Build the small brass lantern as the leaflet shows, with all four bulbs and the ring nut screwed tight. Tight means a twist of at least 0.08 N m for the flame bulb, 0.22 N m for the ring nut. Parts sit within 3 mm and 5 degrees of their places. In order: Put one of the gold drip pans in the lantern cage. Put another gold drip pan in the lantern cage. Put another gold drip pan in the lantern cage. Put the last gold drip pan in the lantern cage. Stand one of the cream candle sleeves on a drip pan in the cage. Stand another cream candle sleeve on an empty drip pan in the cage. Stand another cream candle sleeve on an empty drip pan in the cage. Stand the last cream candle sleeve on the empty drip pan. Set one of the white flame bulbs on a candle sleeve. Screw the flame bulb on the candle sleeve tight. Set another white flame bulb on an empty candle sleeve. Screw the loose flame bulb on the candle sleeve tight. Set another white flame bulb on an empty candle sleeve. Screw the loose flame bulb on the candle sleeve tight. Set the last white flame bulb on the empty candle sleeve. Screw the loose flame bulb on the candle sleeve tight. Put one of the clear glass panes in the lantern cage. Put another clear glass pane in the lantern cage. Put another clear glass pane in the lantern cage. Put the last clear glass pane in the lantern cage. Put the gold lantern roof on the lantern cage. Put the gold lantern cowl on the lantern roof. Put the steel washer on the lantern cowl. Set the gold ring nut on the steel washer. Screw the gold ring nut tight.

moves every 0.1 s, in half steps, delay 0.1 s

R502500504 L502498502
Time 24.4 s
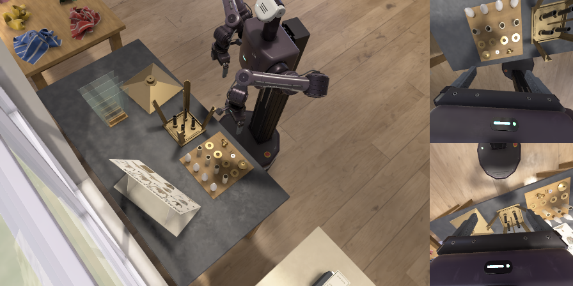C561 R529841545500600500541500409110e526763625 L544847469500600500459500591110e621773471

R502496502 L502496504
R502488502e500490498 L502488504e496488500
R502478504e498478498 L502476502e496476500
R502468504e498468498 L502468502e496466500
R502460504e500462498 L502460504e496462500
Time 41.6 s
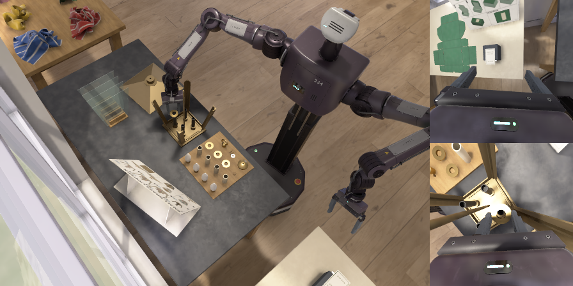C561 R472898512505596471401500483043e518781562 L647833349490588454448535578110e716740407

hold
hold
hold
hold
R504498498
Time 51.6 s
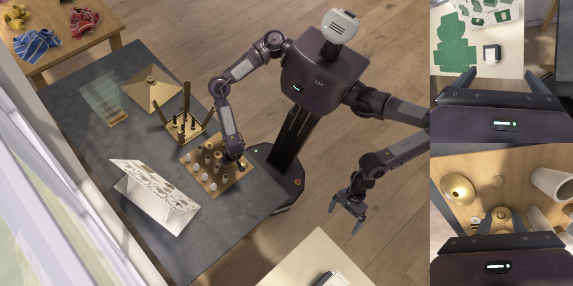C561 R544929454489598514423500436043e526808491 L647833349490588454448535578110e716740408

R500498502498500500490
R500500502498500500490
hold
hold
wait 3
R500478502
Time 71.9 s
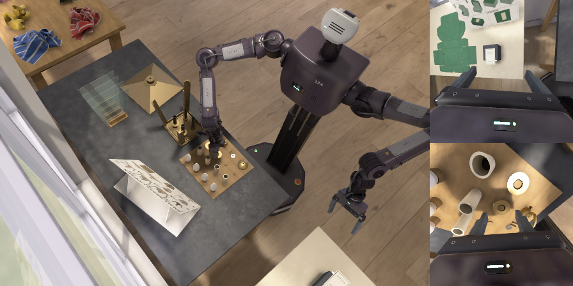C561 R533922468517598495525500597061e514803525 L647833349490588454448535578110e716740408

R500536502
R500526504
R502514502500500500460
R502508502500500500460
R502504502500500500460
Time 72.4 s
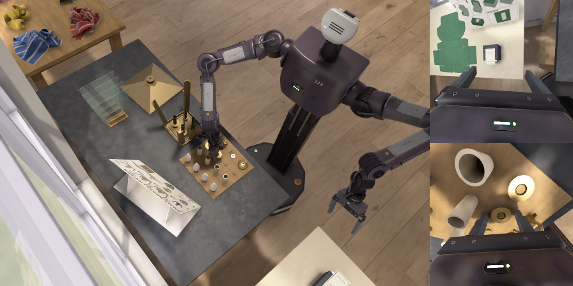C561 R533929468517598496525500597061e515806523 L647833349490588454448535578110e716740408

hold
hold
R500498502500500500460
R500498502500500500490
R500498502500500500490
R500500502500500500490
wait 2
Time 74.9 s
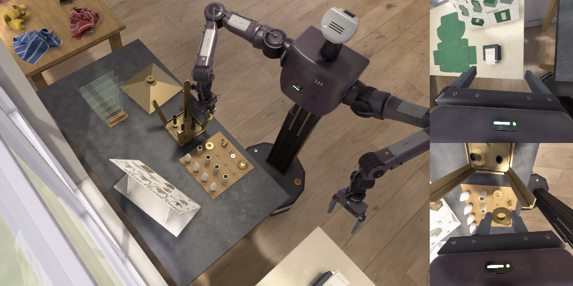C561 R515869497513598487570500572044e527777576 L647833349490588454448535578110e716740407

R462504601500522500500
R456528594500524500500e542496538
R448548579500524500500
R438564556502524500500
R434574536502522502500
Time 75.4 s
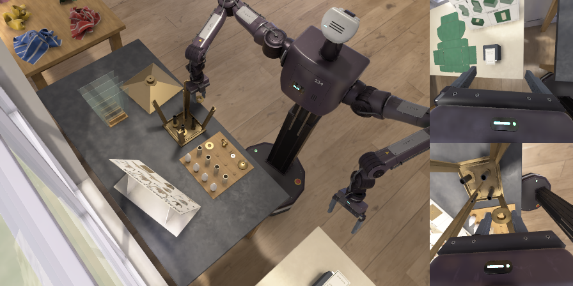C561 R502875522510598485584500554044e535775584 L647833349490588454448535578110e716740407

R437574512500518502500
R444570496500514502500
R463560492502510502500
R483548492
R496532496
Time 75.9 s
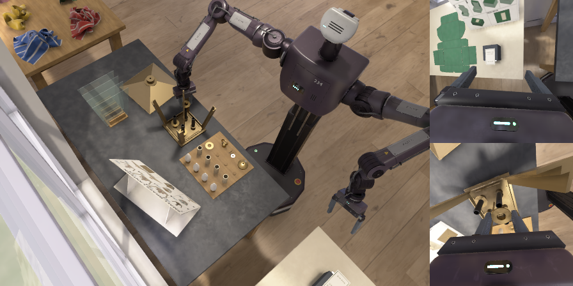C561 R487895523508599485591500542044e524779573 L646833349490588454448535578110e716740407

R502520500
R502508500
hold
hold
hold
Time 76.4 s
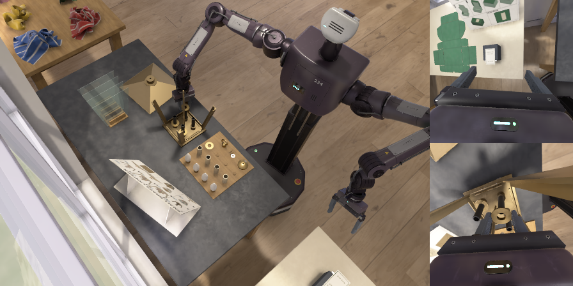C561 R487899523507599484591500542044e523780571 L647833349490588454448535578110e716740407

hold
R504498498
hold
hold
hold
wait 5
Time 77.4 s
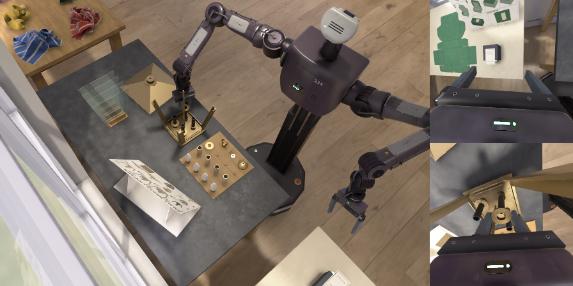C561 R487899522507599484591500542044e523780571 L647833349490588454448535578110e716740407

hold
R502502500
R502506502
R504508502
R504508500
R502508500
R502508500
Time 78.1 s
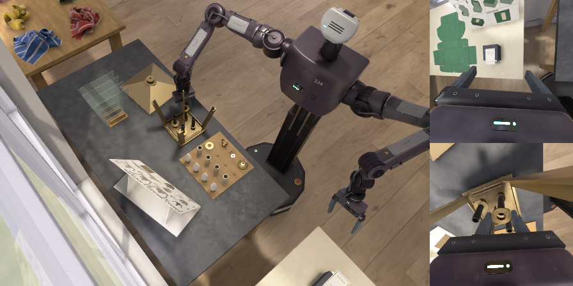C561 R487901523507599484591500542044e522781570 L647833349490588454448535578110e716740407

R502508500
R502508502
R502508502
R504510500
R504510500
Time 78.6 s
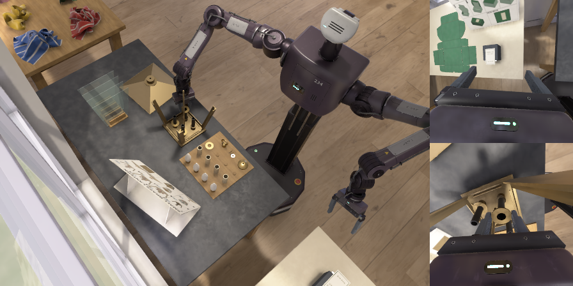C561 R487904523507599484591500542044e521782569 L647833349490588454448535578110e716740407

R502506500
hold
hold
R502512502
R502528502
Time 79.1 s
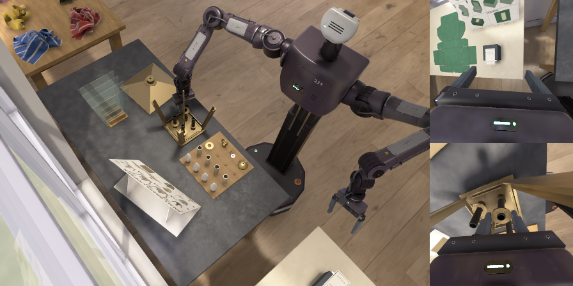C561 R487906522507599484591500542044e521783567 L647833349490588454448535578110e716740407

R502538500498500500500
R502542500
R502544500
R502538500
R502526500
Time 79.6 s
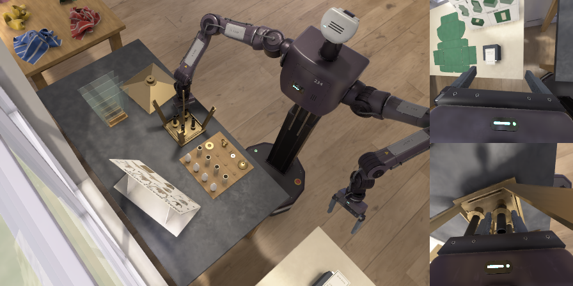C561 R487918522508598484591500542044e518788561 L647833349490588454448535578110e716740407

R502514500500500500514e492506481
R504506502500500500511
R502500500
hold
hold
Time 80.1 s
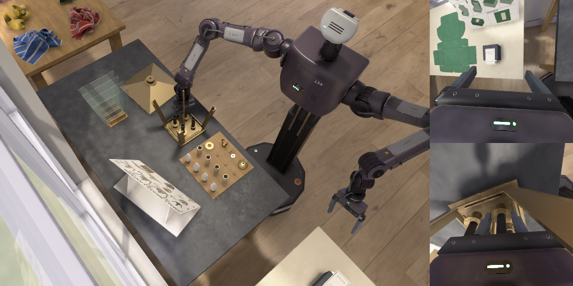C561 R487921523508598484591500542048e517789559 L647833349490588454448535578110e716740408

hold
hold
hold
R502480500
R502458500
R502436502
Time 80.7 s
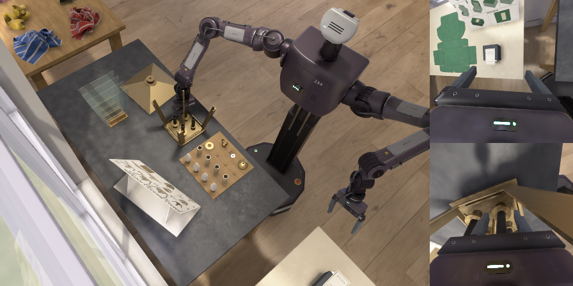C561 R487917522507598484591500542055e518787561 L647833349490588454448535578110e716740408

R502424502
R508422503502500500500
R516426506502500500507
R533420509502502500500
R551412511504502502500
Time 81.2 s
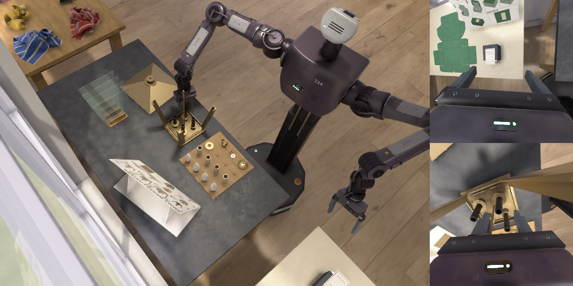C561 R491895524507599485591500542055e527778576 L647833349490588454448535578110e716740408

R566412503504500502500
R575416491504500500500
R579422476506500501500
R580434460
R578450443504498500500e494508497
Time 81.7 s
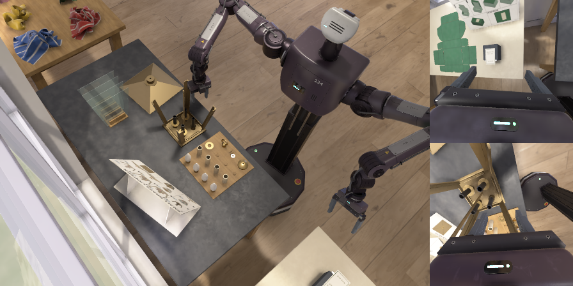C561 R510873519504599489591501542062e538774587 L647833349490588454448535578110e716740407

R575466429506496501500e467516473
R567490416506494501500
R555514411506492501500
R539540411508488503500
R522562420512486505500
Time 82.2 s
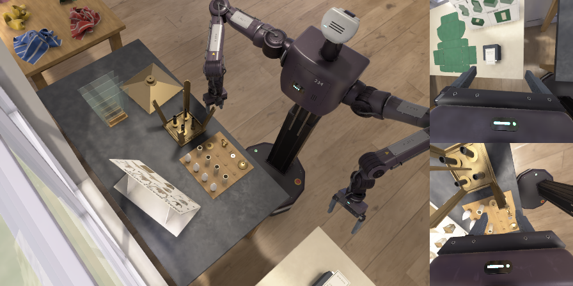C561 R526873496503600495588500548062e521779569 L647833349490588454448535578110e716740407

R505580434513484507500
R493592449513482509500e458538377
R486598462513484511500
R480600474513486511500
R481596484511488509500
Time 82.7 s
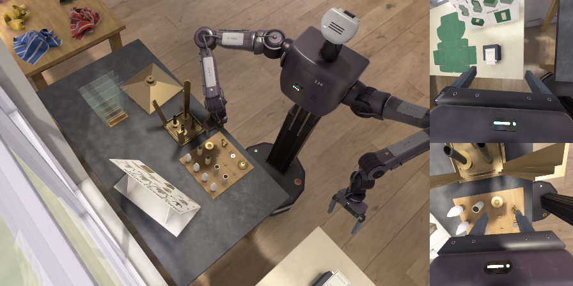C561 R524900482494599509580499560062e511791536 L647833349490588454448535578110e716740408

R485584490507492509500
R490568497503496506500
R496554502502498502500
R500536502
R500520502
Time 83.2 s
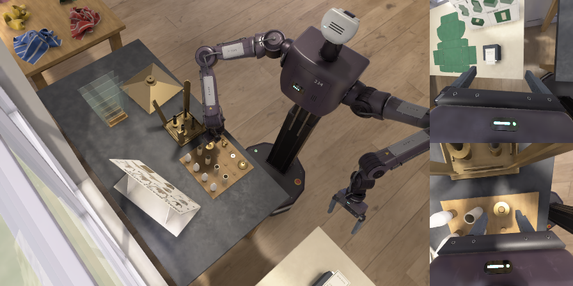C561 R522917480489599514577500564062e513801526 L647833349490588454448535578110e716740408

R500508502
hold
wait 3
R500500502
R500500504
hold
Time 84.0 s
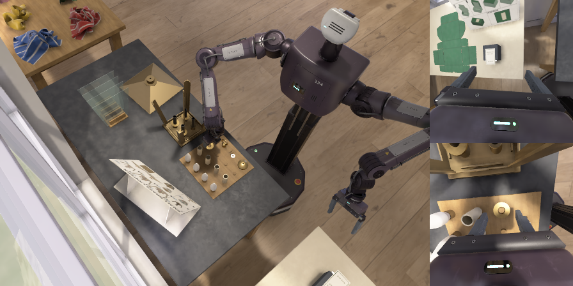C561 R522919480489599513577500564062e513801526 L647833349490588454448535578110e716740408

hold
hold
R500514502
R500530504
R500536504e506516479
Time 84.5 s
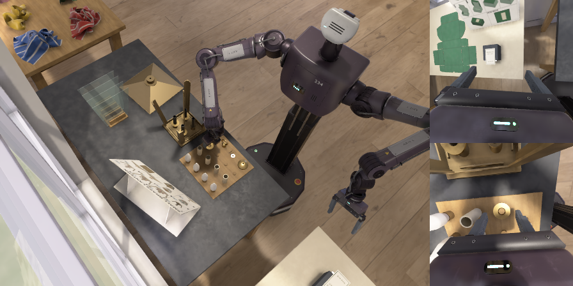C561 R522922481489599513577500564062e514803525 L647833349490588454448535578110e716740408

R500536502
R500526500
R502516502500500500460
R502508502500500500460
R502504504500498500460
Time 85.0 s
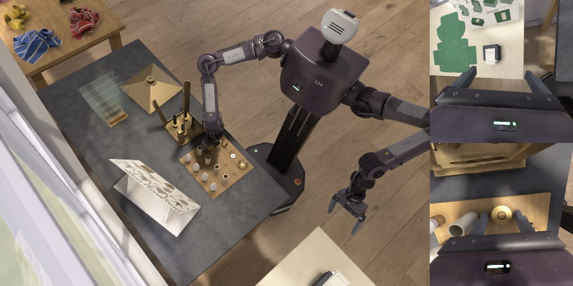C561 R522929481489599514577500564062e515806522 L647833349490588454448535578110e716740408

hold
R500498502
R500498502500502502460
R500498502498502502490
R500498502498500500490
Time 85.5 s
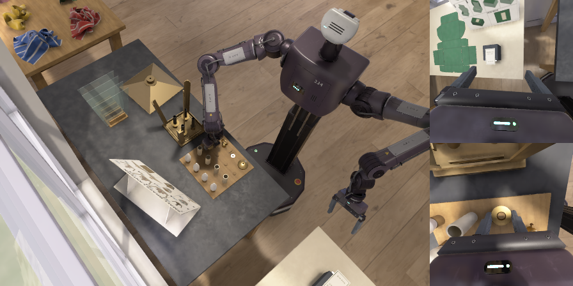C561 R522929481489598513577501564043e515806522 L647833349490588454448535578110e716740408

R500498502500500500490
hold
hold
hold
R502500502
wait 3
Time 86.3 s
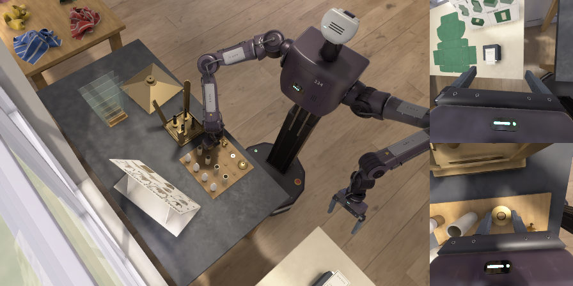C561 R522929481489598513577501564043e515806522 L647833349490588454448535578110e716740408

R500478502
R500456502500498500500
R494438503
R485424507500496500500
R475408512500492500500
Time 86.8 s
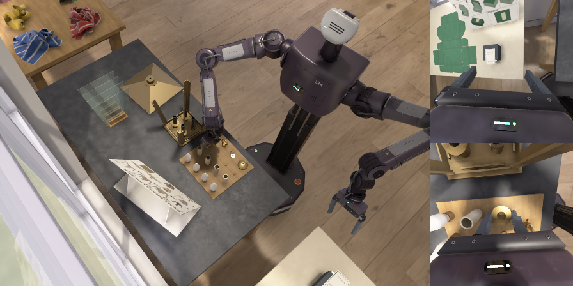C561 R520916481488599513576501565043e512799528 L647833349490588454448535578110e716740408

R466400519502492500500e488444543
R460400534502494500500e492442556
R459408550500494500500e503450573
R459428570500494500500e514460586
R457454586502494500500e521468589
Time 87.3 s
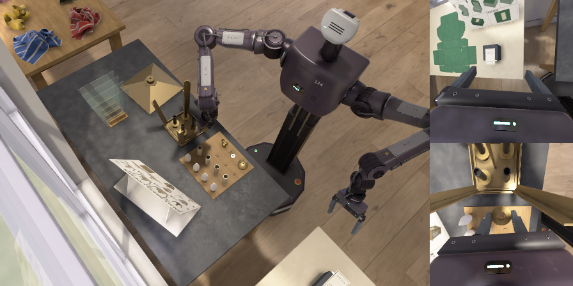C561 R509891492487598512571501570043e512784548 L647833348490588454448535578110e716740408

R455490588500486500500
R456520576500478498500
R467538549500478500500
R478544524500484500500
R489536509500492500500
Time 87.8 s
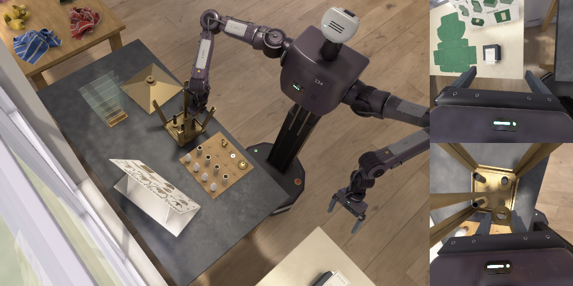C561 R499896509486599510559500581043e517783561 L647833349490588454448535578110e716740407

R500522502
R504508500
hold
hold
hold
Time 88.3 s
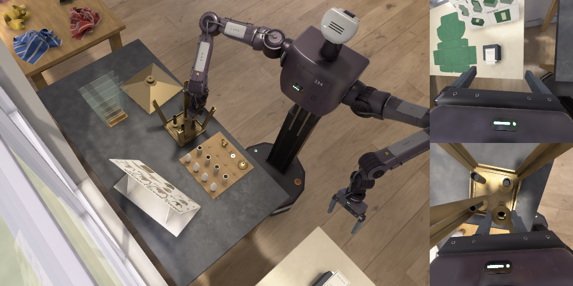C561 R498899509486599510558500581043e517783560 L647833349490588454448535578110e716740408

hold
hold
hold
hold
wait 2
R500502500
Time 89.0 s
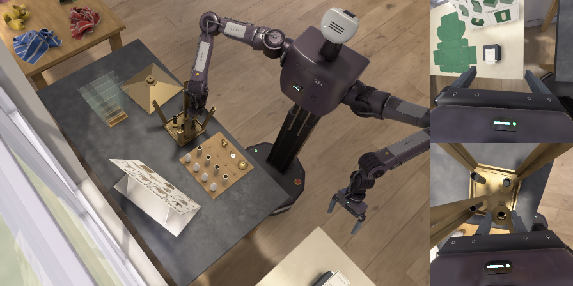C561 R498899509486599510558500581043e517783560 L647833349490588454448535578110e716740407

R500506500
R502508500
R502508500
R502508500
R502508502500498500500
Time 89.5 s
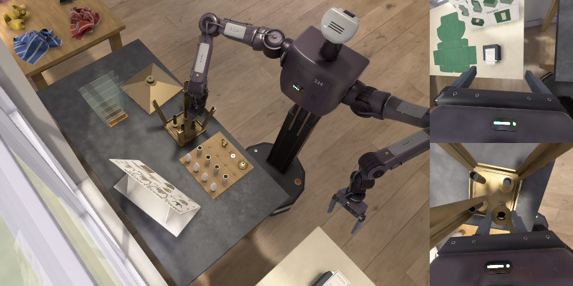C561 R498901509486599510558500581043e516784558 L647833349490588454448535578110e716740407

R502508502
R502510500
R502510500
R502508502
R502508502
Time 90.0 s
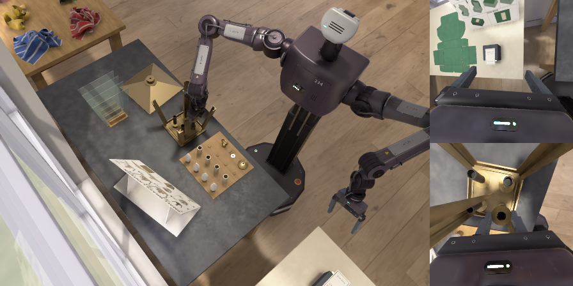C561 R498904509486599510557500582043e516785557 L647833349490588454448535578110e716740407

R502508500
R502504500
hold
hold
R502514502
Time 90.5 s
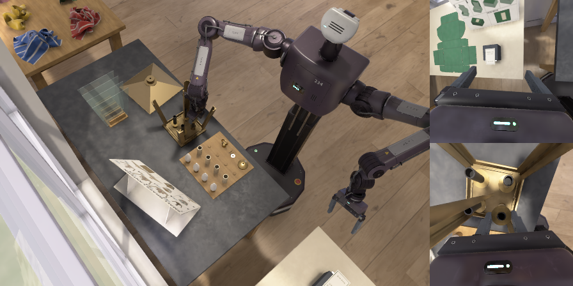C561 R498906509486599510557500582043e515786556 L647833349490588454448535578110e716740407

R502530502
R502540502
R500542500e491516469
R500542500
R500536500
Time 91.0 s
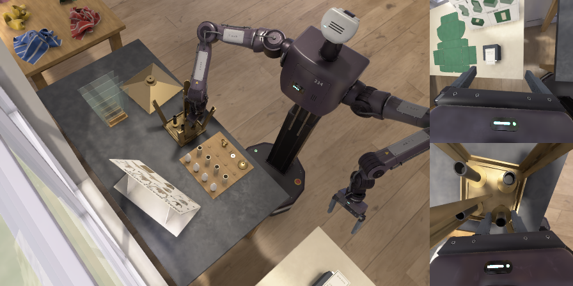C561 R498916509486599510557500582043e514790550 L647833349490588454448535578110e716740407

R502526502
R502516500500500502515
R502508502500500500512
hold
hold
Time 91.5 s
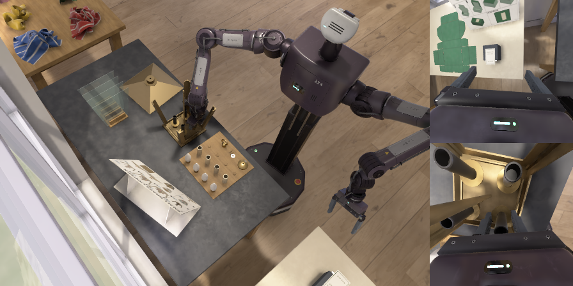C561 R498921509486599510557500582051e514793548 L647833349490588454448535578110e716740408

hold
hold
hold
R502480500
R502458500
R500436502
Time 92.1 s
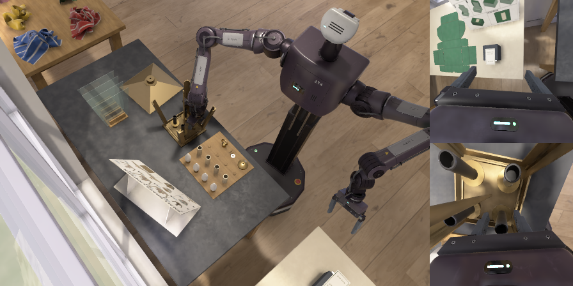C561 R498917508486599510557500582055e514791550 L647833349490588454448535578110e716740408

R502422502500502500491
R508418499498506500500
R515420493498512500500
R524416476494524499500
R533412455492532499500
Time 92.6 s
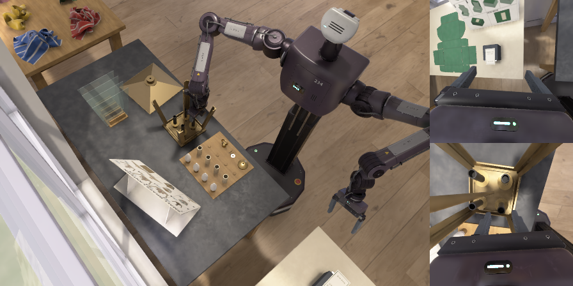C561 R501894506487599508566503575046e517783561 L647833349490588454448535578110e716740407

R535426431492526497500
R533446409492518495500e474496441
R535470395493508493500e468498420
R535486391495500491500
R541498392493496491500
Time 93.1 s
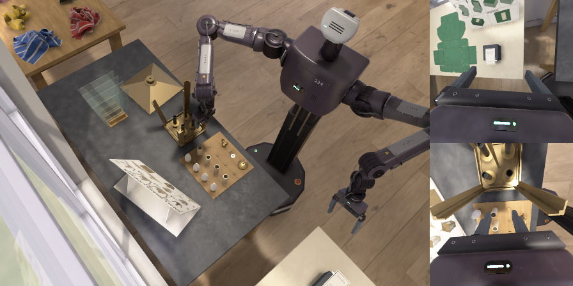C561 R510882481493600502576504565046e511782546 L647833349490588454448535578110e716740407

R547506396491492491500
R554512401491492489500
R558518403491494489500
R560524403489496489500e504524416
R563530408487498487500e508522424
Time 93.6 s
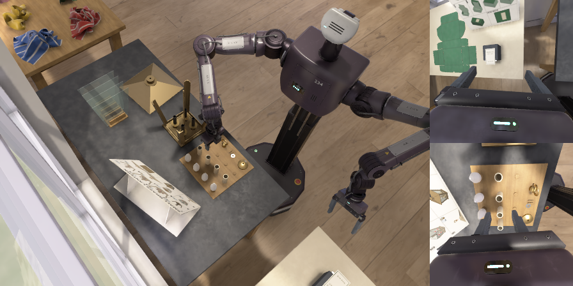C561 R525886452503600494572502569046e510788523 L647833349490588454448535578110e716740408

R565536412485502486500
R564542420487506485500
R553550433487508487500
R539556450487508489500
R523556472491506491500
